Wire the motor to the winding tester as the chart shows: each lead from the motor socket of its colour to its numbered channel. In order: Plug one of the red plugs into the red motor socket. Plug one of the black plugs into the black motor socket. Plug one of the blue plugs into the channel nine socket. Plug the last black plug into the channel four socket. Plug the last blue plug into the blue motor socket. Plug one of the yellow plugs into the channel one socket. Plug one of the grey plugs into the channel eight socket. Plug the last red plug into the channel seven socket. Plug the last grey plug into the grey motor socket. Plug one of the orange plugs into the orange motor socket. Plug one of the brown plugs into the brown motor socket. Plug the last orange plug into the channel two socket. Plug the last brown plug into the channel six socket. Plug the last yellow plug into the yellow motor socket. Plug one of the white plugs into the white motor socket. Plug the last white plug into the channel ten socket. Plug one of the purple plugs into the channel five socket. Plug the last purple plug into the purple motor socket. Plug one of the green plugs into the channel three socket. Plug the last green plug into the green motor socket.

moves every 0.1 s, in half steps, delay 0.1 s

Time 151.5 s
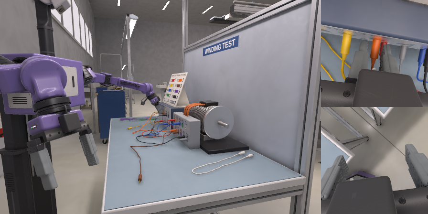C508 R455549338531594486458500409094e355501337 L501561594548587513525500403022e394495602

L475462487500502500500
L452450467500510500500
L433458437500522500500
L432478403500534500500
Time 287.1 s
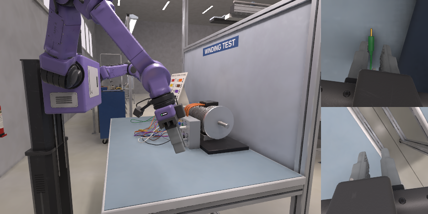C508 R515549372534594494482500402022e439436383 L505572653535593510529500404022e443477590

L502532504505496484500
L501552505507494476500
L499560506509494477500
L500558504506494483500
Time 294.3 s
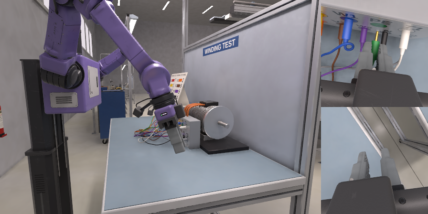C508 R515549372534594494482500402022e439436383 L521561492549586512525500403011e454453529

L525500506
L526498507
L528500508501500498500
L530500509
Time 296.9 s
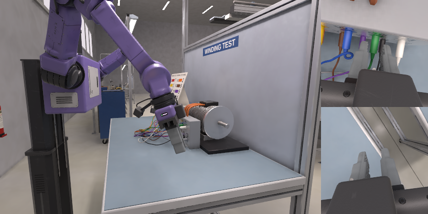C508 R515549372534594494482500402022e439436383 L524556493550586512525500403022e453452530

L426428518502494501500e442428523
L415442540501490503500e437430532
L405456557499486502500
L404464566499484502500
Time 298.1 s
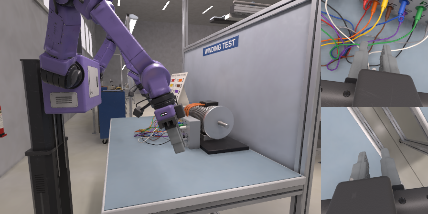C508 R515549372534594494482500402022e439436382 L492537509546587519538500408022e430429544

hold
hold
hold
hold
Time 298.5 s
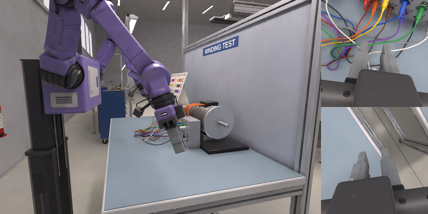C508 R515549372534594494482500402022e439436383 L492538509546587519538500408022e430429544

hold
hold
hold
hold
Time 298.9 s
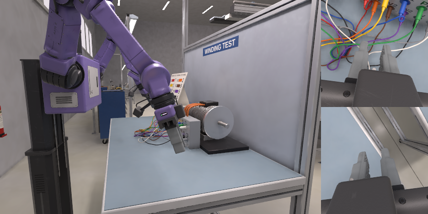C508 R515549372534594494482500402022e439436383 L492538509546587519538500408022e430429544

done
